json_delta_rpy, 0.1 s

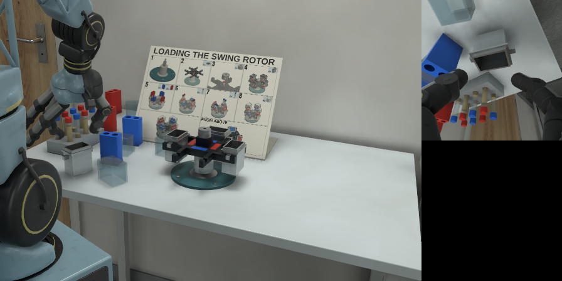R 380 298 121, 11 33 -94, -95 32 0, 60, tips 0 -46 176, 30 117 163, 0 38 177, -30 117 163. Base. Camera -213 -663 514, 70 61 -36, 67 -74 3

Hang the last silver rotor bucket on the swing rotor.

{"arm": {"grip": 0.49}}
